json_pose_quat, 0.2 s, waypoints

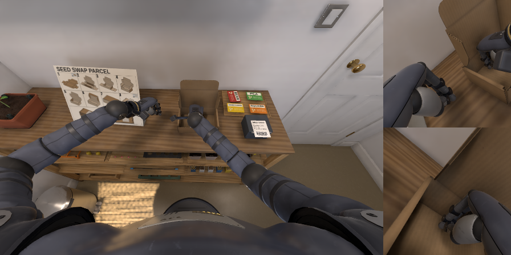R 623 -7 838, 24 -1 -97, 97 -3 24, 0, tips 14 50 121, 21 46 124, 6 51 125, -12 51 122, -27 53 109. L 565 167 937, 16 -26 -95, -89 39 -25, 0, tips 12 -50 121, 21 -47 124, 5 -53 125, -13 -50 121, -28 -53 109. Base. Head 0 56. Camera 121 0 1467, 56 0 -83, 0 -100 0
{"right": {"position": [0.623, -0.007, 0.838], "rotation": [0.090, 0.713, 0.690, 0.084], "gripper": 0.000, "thumb": [0.014, 0.050, 0.121], "index": [0.021, 0.046, 0.124], "middle": [0.006, 0.051, 0.125], "ring": [-0.012, 0.051, 0.122], "little": [-0.027, 0.053, 0.109]}, "left": {"position": [0.565, 0.167, 0.937], "rotation": [0.006, 0.533, -0.832, 0.154], "gripper": 0.000, "thumb": [0.012, -0.050, 0.121], "index": [0.021, -0.047, 0.124], "middle": [0.005, -0.053, 0.125], "ring": [-0.013, -0.050, 0.121], "little": [-0.028, -0.053, 0.109]}, "base": [0.000, 0.000, 0.000], "head": [0.001, 0.976]}

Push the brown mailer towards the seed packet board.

{"right": {"position": [0.629, -0.001, 0.840], "rotation": [0.088, 0.712, 0.692, 0.087], "thumb": [0.021, 0.078, 0.102], "index": [0.019, 0.029, 0.114], "middle": [0.005, 0.039, 0.119]}, "left": {"position": [0.566, 0.167, 0.937], "thumb": [0.021, -0.079, 0.102], "index": [0.019, -0.028, 0.114], "middle": [0.005, -0.041, 0.119], "ring": [-0.013, -0.051, 0.122], "little": [-0.028, -0.054, 0.109]}}
